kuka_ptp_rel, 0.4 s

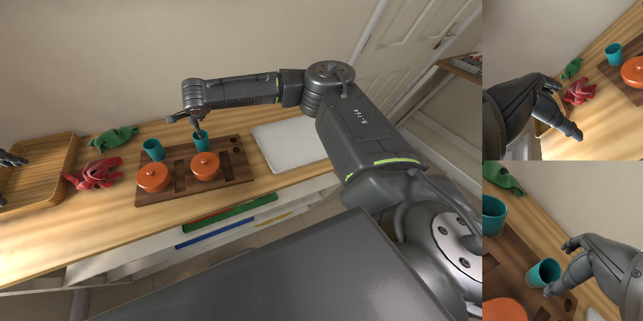R joints 91 24 -97 95 54 -70 74, 582 -19 996, 0 0 -100, 100 9 0, 76, tips 13 -5 104, 20 83 105, 5 84 105, -8 34 55, -18 32 50. L joints 2 81 20 126 75 -82 33, 432 372 1110, 0 0 -100, -100 0 0, 81, tips 13 10 103, 18 -89 104, 3 -90 105, -11 -90 102, -24 -88 86. Torso joints 748. Base. Head -20 55. Camera 121 -21 1407, 54 -20 -82, -34 -94 0

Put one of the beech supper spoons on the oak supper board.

R: PTP_REL {A1 -0.04, A2 0.41, A3 0.02, A4 0.20, A5 0.01, A6 0.21, A7 -0.12}
R: GRIP(75.8)
L: PTP_REL {A1 0.19, A2 0.58, A3 -0.43, A4 0.31, A5 0.13, A6 0.30, A7 0.59}
SET_base({forward 2.3, left -66.9, turn_left -0.04})
